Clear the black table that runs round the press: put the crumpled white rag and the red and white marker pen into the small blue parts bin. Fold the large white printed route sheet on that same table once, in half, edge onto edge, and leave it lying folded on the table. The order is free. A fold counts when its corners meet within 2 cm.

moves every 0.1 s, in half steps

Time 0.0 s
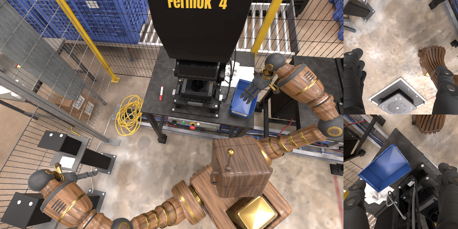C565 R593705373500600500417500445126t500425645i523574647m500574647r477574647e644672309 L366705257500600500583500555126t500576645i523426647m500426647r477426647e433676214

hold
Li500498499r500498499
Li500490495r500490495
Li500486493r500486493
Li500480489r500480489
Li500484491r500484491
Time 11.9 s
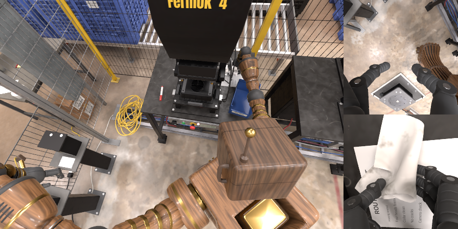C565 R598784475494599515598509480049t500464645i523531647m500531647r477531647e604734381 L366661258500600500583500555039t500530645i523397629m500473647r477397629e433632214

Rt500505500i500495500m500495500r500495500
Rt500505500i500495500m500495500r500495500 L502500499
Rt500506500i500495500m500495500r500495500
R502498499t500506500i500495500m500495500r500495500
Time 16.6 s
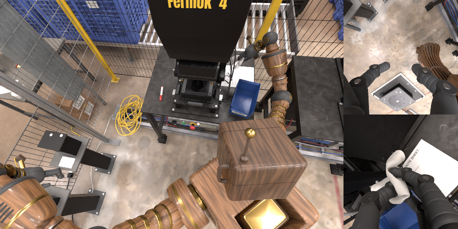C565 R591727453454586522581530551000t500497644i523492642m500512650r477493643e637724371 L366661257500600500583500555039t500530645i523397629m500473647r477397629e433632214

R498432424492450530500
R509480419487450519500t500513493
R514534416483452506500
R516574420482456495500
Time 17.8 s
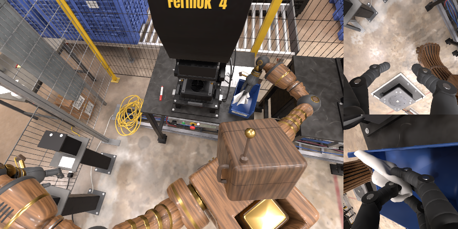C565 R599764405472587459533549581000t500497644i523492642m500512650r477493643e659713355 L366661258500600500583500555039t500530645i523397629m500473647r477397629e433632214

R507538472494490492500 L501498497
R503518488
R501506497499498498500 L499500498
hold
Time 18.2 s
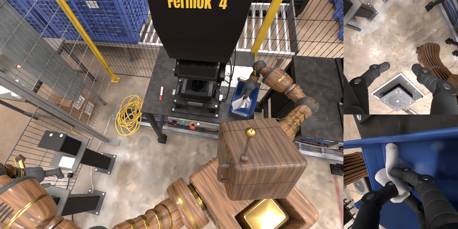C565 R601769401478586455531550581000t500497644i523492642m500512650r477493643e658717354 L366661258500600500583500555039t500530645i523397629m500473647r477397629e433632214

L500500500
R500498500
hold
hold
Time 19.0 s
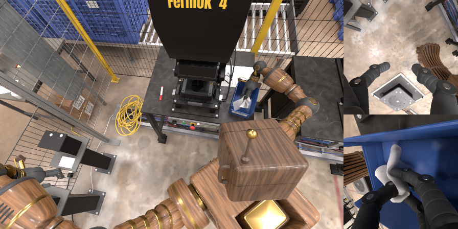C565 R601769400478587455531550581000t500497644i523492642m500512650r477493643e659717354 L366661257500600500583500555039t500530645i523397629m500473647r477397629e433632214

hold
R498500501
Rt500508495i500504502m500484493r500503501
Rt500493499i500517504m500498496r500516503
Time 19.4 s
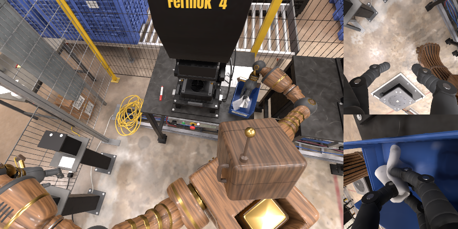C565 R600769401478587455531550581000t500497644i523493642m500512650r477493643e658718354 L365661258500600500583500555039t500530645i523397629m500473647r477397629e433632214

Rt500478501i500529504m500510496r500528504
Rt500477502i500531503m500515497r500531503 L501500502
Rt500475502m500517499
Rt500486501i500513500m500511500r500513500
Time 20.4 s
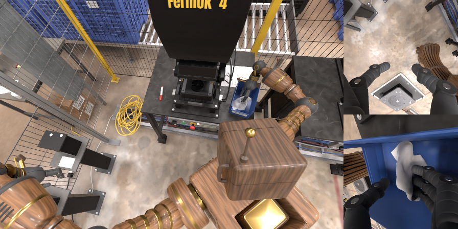C565 R600769401478586455532550581040t500470645i523528646m500528647r477528647e658717354 L366661258500600500583500555039t500530645i523397629m500473647r477397629e433632214

hold
L501502497502500499500
L501504497504500498500
L501504497505498497500
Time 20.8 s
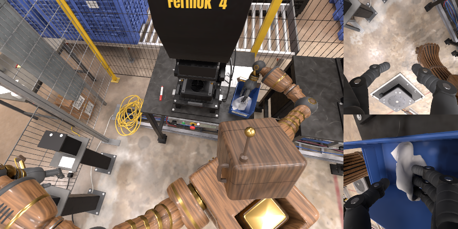C565 R600769401478586455531550581040t500470645i523528646m500528647r477528647e658717354 L366662257501600501583499555039t500530645i523397629m500473647r477397629e433633213

L501506497505498496500
L501510502506498495500
L500514504508498494500
L501514502510498493500
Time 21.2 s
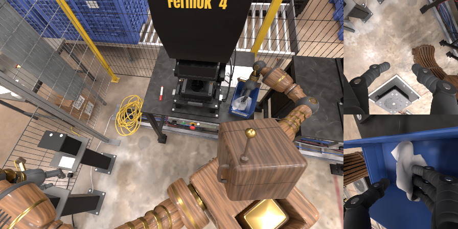C565 R601769401478587455532550581040t500470645i523528646m500528647r477528647e659716354 L366664258504600506582493557039t500530645i523397629m500473647r477397629e432634211

L502516499511498490500
L504516498513496490500
L504518500515496489500
L504520500516496488500
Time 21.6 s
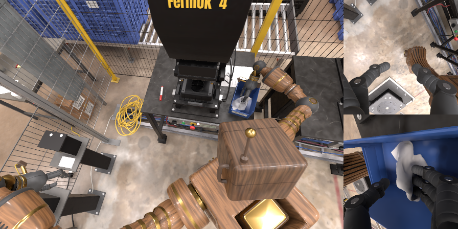C565 R601769401478587455532550581040t500470645i523528646m500528647r477528647e659716354 L367667258511598516580482557039t500530645i523397629m500473647r477397629e430638207

L503520503516496486500
L503520503517496485500
L507522506519496484500
L508522507520496482500
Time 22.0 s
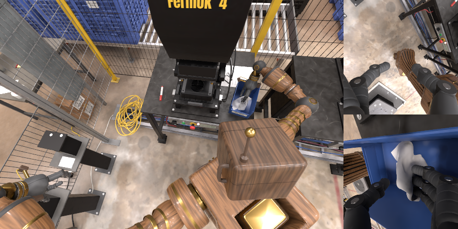C565 R600769401478586455532550581040t500470645i523528646m500528647r477528647e659716354 L368672260521593529575465556039t500530645i523397629m500473647r477397629e427644202

L508520507520494482500
L510520508522494481500
L512520512523496478500
L512518512524498476500
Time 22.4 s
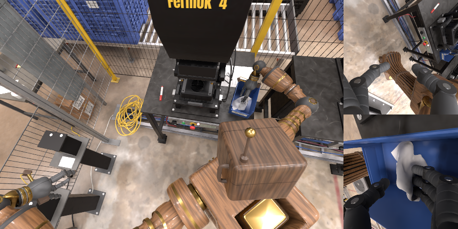C565 R600769401478586455531550581040t500470645i523528646m500528647r477528647e658716354 L370676262533583545567446551039t500530645i523397629m500473647r477397629e423653196

L513516514524498476500
R502498499 L515514513525498473500
L517510514524498471500
L516510517526498470500
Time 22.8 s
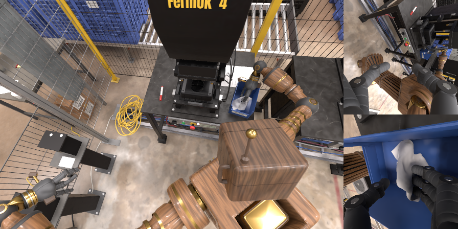C565 R601769400478586455531550581040t500470645i523528646m500528647r477528647e659717354 L374679266547565559553425540039t500530645i523397629m500473647r477397629e419664192

L516508519526500470500
L517504518527502468500
L519500518526502466500
R501500497 L519496518526504466500
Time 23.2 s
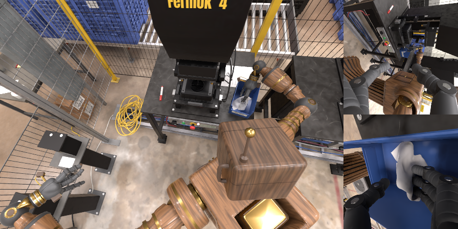C565 R600769401478586455531550581040t500470645i523528646m500528647r477528647e658718354 L378680270560540569533409524039t500530645i523397629m500473647r477397629e415679189

R501500497 L519494518527508463500
R502500499 L519492518526510461500
L516490517526508461500e485582511
L513490518524508460500e488594512
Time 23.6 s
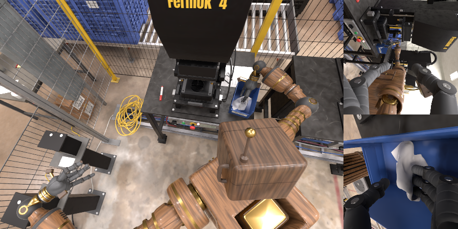C565 R601769401478587455532550581040t500470645i523528646m500528647r477528647e659716354 L382677274571507570507400503039t500530645i523397629m500473647r477397629e412693190

L506492523521508459500
L498496529517504455500
L489502543510502451500
L481508550504500447500
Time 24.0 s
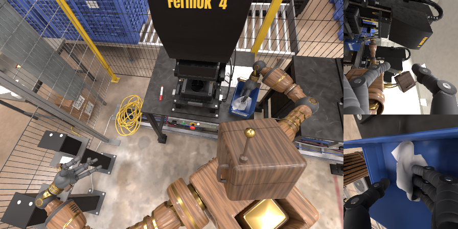C565 R601769401478587455532550581040t500470645i523528646m500528647r477528647e659716354 L382676281570475567474404492039t500530645i523397629m500473647r477397629e410710195

L474512558500500443500
L469516563496500440500
L469516563496504438500
L470516564497506435500
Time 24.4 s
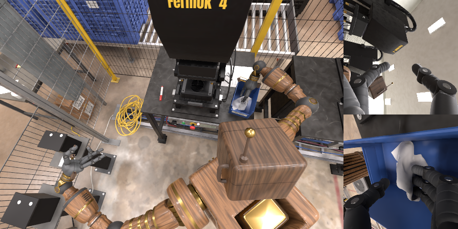C565 R601769401478587455532550581040t500470645i523528646m500528647r477528647e659716354 L375678294554448566434425494039t500530645i523397629m500473647r477397629e411728205

L471516566497510435500
L472518568497514435500
L475522569498516433500
L476524568499520432500
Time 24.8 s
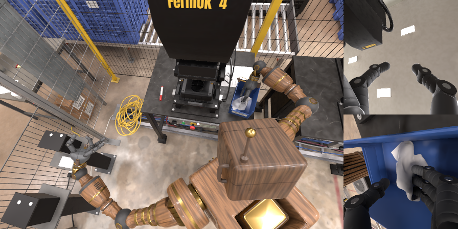C565 R601769401478587455532550581040t500470645i523528646m500528647r477528647e659716354 L369682309529428563406465503039t500530645i523397629m500473647r477397629e414743217

L479524569499522432500
L483524574500526434500
L489526576502528433500
L494528578504532432500
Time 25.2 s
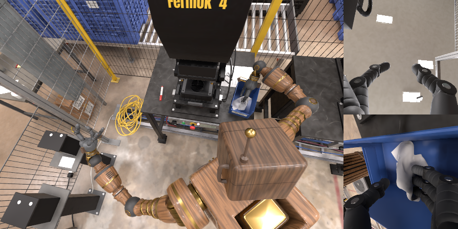C565 R601769401478587455532550581040t500470645i523528646m500528647r477528647e659716354 L364687325502419558404515523039t500530645i523397629m500473647r477397629e421755231

L499530580505534434500
L504530580505536434500
L513526580507538435500
R500498500 L519528584507538435500
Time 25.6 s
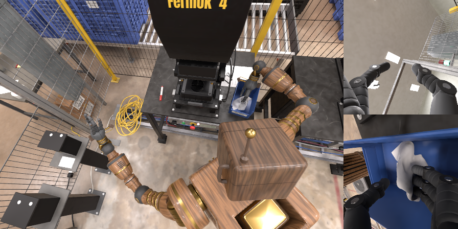C565 R600769401478587455531550581040t500470645i523528646m500528647r477528647e659716354 L364693342477421557432555549039t500530645i523397629m500473647r477397629e430764246

R501500502 L527528591508540437500
L536526591510540436500
L543524588510542436500
L548522586511542438500
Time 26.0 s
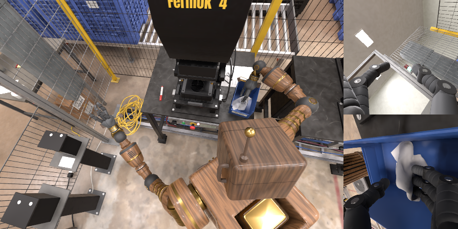C565 R601769401478586455532550581040t500470645i523528646m500528647r477528647e659716354 L371700363459433561483572567039t500530645i523397629m500473647r477397629e443769262

L554524588512544435500
L559542590508548428500
L559564585505548425500
L555578576501544431500
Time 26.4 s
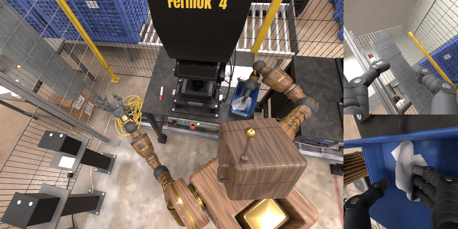C565 R601769401478586455532550581040t500470645i523528646m500528647r477528647e658717354 L383710383451452573543559568039t500530645i523397629m500473647r477397629e456771275

L555584567495540441500
L562586568486540451500
L569582574477540464500
L573568572470536478500
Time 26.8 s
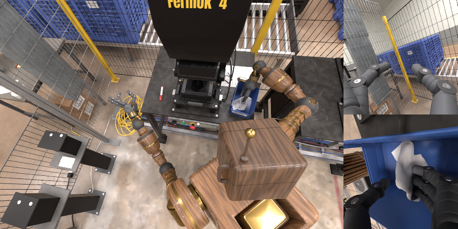C565 R601769401478587455532550581040t500470645i523528646m500528647r477528647e658717354 L397729399461477589580540545039t500530645i523397629m500473647r477397629e463771279

L571556564467532491500
L567548555466530498500
L566542547466530503500
L564540539468528506500
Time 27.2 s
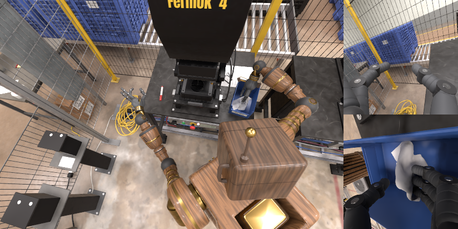C565 R601769401478587455532550581040t500470645i523528646m500528647r477528647e658717354 L413741412482501598588544515039t500530645i523397629m500473647r477397629e466768286

L564538534468528506500
L565538527469528505500
L565534521472528506500
L564532515471528504500
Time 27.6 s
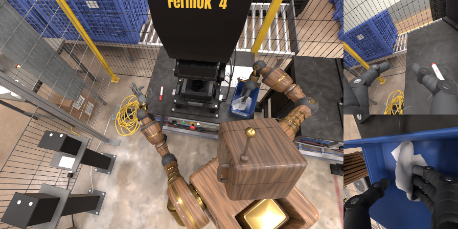C565 R601769401478586455532550581040t500470645i523528646m500528647r477528647e658717354 L427750418502523597587548486039t500530645i523397629m500473647r477397629e468764291

L560528512472526502500
L557530509471524500500
L552530507470520496500
L545530506465512492500
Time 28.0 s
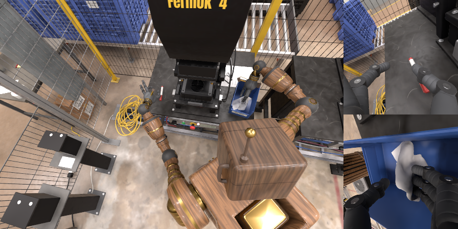C565 R601769401478587455532550581040t500470645i523528646m500528647r477528647e658717354 L440757420519543588582542462039t500530645i523397629m500473647r477397629e469759297

L536528507462504489500
L523522507465494487500
L512516503470488487500
L505512502475486489500
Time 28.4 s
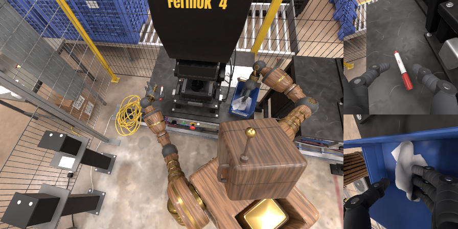C565 R601769401478587455532550581040t500470645i523528646m500528647r477528647e658717354 L446763421522562575586524455039t500530645i523397629m500473647r477397629e469751304

L502510504478486490500
L501508502479486492500
L501506502482486495500
R501498497 L502504499485486496500
